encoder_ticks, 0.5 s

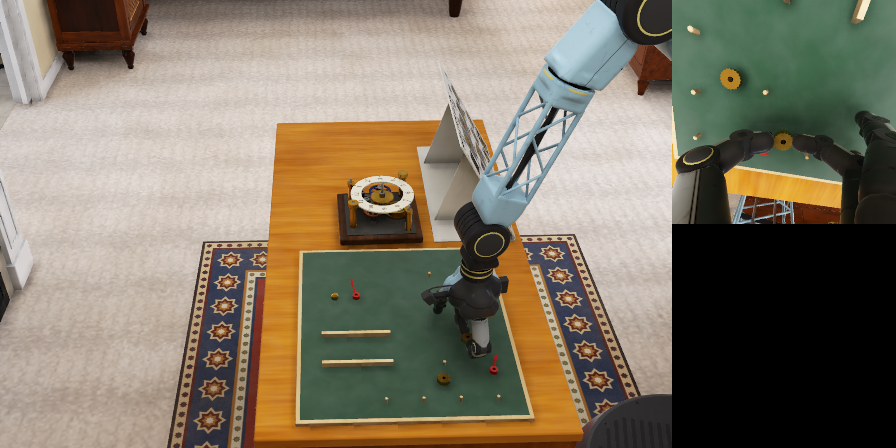R joints -23 45 -1 114 0 22 90, 596 223 43, 0 -2 -100, 40 -92 2, 21, tips 0 -24 158, 30 100 174, 0 20 160, -30 103 173. Torso joints 606. Camera 600 1388 1205, 17 -78 -61, -98 -21 -1
1782,2558,2038,3347,2043,2295,3069,21,0,-24,158,30,100,174,0,20,160,-30,103,173,606

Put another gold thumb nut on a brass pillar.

1888,2522,2093,3323,1974,2352,2878,6,0,-21,157,30,100,173,0,15,158,-30,101,174,606
